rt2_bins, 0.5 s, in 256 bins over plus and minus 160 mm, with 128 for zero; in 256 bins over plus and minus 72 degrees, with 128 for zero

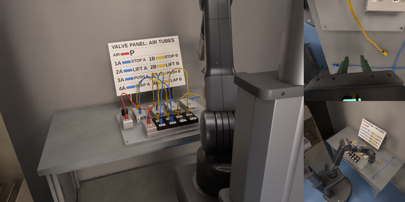R 553 -227 105, 3 -15 -99, 97 25 0, 35. Base. Camera -451 244 523, 92 -9 -38, -13 -99 -7

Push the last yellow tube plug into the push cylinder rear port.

0 197 99 114 94 118 168 174 128 128 128
